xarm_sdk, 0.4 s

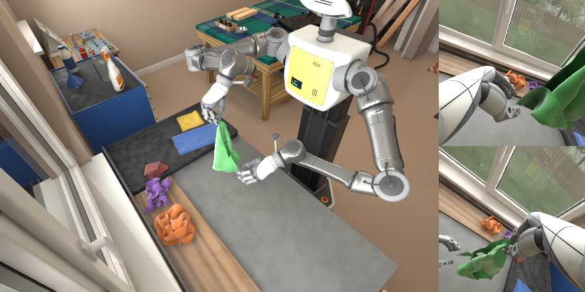R 592 -43 418, 0 0 -100, 100 1 0, 0, tips 17 44 135, 27 55 136, 6 52 136, -11 51 132. L 563 79 210, 31 -76 -57, -92 -38 0, 26, tips 15 -30 134, 25 -72 136, 7 -72 135, -11 -72 131. Base. Camera 994 607 1061, -37 -59 -72, -81 59 -7
right.set_servo_cartesian([591.9, -42.5, 418.2, -179.8, -0.1, 90.4])
right.set_gripper_position(0)
right.move_thumb(17.3, 43.7, 135.0)
right.move_index(26.6, 54.9, 136.0)
right.move_middle(6.5, 52.3, 135.8)
right.move_ring(-11.1, 51.3, 131.7)
left.set_servo_cartesian([563.4, 79.1, 210.2, 179.8, -55.0, -67.3])
left.set_gripper_position(213)
left.move_thumb(15.1, -29.7, 134.4)
left.move_index(24.9, -71.7, 136.0)
left.move_middle(6.9, -71.9, 135.3)
left.move_ring(-11.1, -72.0, 131.4)
base.move(0.0, 0.0, 0.0)

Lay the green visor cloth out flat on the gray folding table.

right.set_servo_cartesian([592.1, -42.8, 418.2, -179.8, -0.2, 90.4])
right.set_gripper_position(4)
right.move_thumb(19.9, 66.3, 125.6)
right.move_index(22.1, 41.1, 130.3)
right.move_middle(5.8, 45.4, 132.4)
left.set_servo_cartesian([570.6, 59.9, 202.0, 179.8, -55.0, -67.4])
left.set_gripper_position(218)
left.move_thumb(15.4, -29.1, 133.8)
left.move_index(24.9, -71.6, 136.0)
left.move_middle(7.0, -72.1, 135.4)
base.move(0.2, 0.0, 0.0)
